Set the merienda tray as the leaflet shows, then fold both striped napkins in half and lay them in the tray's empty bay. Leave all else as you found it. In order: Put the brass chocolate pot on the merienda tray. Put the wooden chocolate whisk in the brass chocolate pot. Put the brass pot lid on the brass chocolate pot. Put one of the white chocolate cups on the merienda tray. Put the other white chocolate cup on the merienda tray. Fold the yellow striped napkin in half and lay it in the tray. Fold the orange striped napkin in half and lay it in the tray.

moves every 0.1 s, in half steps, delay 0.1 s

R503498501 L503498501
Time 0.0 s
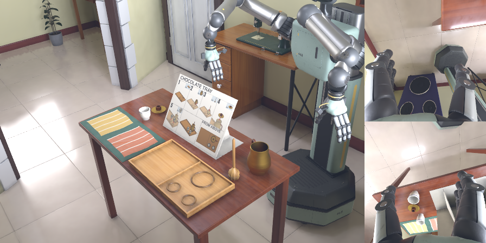C532 R524729735500600500542500409126t500425645i523574647m500574647r477574647e567641795 L633722573500600499458500591126t500576645i523426647m500426647r477426647e624627643

R503492501 L503494501
R502478499e498482494 L502480499e499482498
R502462499e498464494 L502462499e499464498
R503454501e498456494 L502454499e499458498
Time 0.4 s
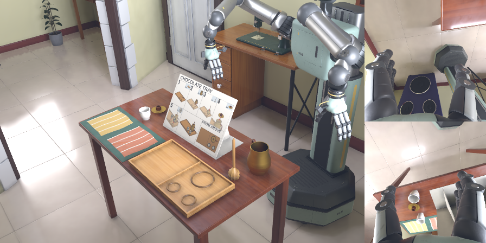C532 R524727735501600500542500409126t500425645i523574647m500574647r477574647e567639795 L633720573500600499458501591126t500576645i523426647m500426647r477426647e624625644

R503456501e499460496 L503456501e499462498
R503464501e496464495 L503464501e497464497
R503480501e496478495 L503480501e496478495
hold
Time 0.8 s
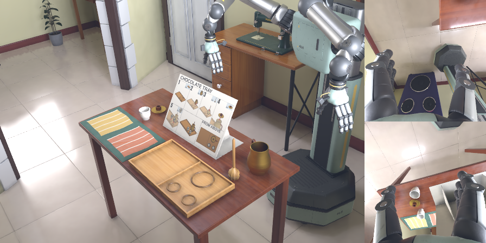C532 R524717735500600500542500409126t500425645i523574647m500574647r477574647e567630795 L633710573500600499458501591126t500576645i523426647m500426647r477426647e624616644

hold
hold
hold
hold
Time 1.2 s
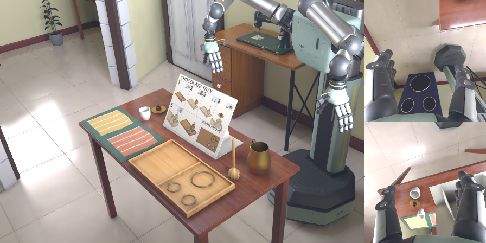C532 R524717735501600500542500409126t500425645i523574647m500574647r477574647e567629795 L633710573500600499458500591126t500576645i523426647m500426647r477426647e624615643

L504500499
R502498499 L505500490497498499500
L508502477493496498500e490514491
L514504464489494500500e483524485
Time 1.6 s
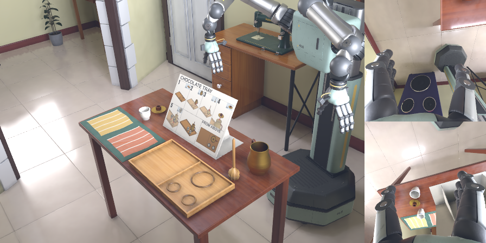C532 R524717735501600500542500409126t500425645i523574647m500574647r477574647e567629795 L634710571500600498457502590126t500576645i523426647m500426647r477426647e624615643

L520506452487492499500e481532479
L524506439483490496500e478540476
L527504427478490493500e473550474
L531500419474490495500e471558470
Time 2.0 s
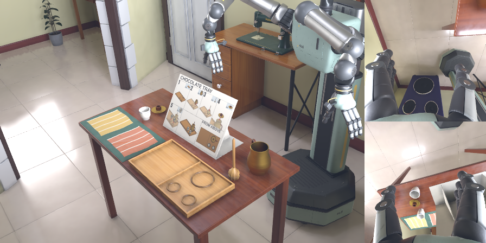C532 R524717735501600500542500409126t500425645i523574647m500574647r477574647e567629795 L638712559503599487452513587126t500576645i523426647m500426647r477426647e620622639

L535496413472492494500e471566470
L535490409469494491500e471574470
L534484405467498487500e471584470
L527480404465502488500e474590472
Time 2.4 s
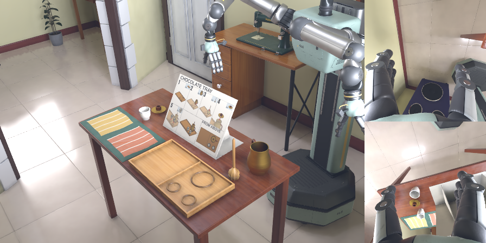C532 R524717735500600500542500409126t500425645i523574647m500574647r477574647e567629795 L645710538510594466448534579126t500576645i523426647m500426647r477426647e614636632

L519476407464506486500e479596474
L510472415466510485500e484600476
L495472422468514484500e489602478
L483476429472518483500e495600483
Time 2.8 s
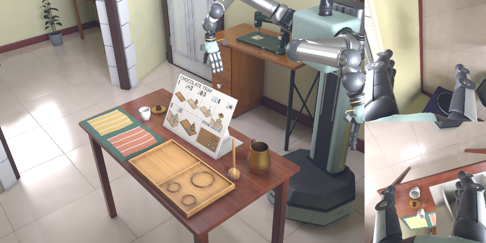C532 R524717735500600500542500409126t500425645i523574647m500574647r477574647e567629795 L647704517517581443458558570126t500576645i523426647m500426647r477426647e610656625

Re499502496 L470484439474522482500e501602487
L459492450478524483500e506600489
L452502461483526483500e512594491
L448512471487526484500e517592493
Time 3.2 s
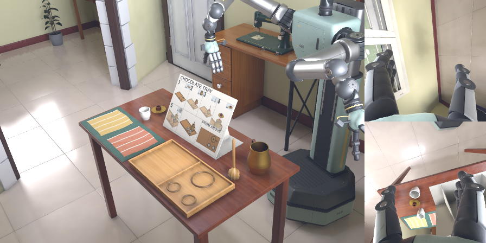C532 R524717735500600500542500409126t500425645i523574647m500574647r477574647e567629795 L641701505516568429475573564126t500576645i523426647m500426647r477426647e611677621

L445522481492526484500e518582497
L446530489496524484500e519570499
L451534495497522486500e520564501
L459534499499520487500e520556501
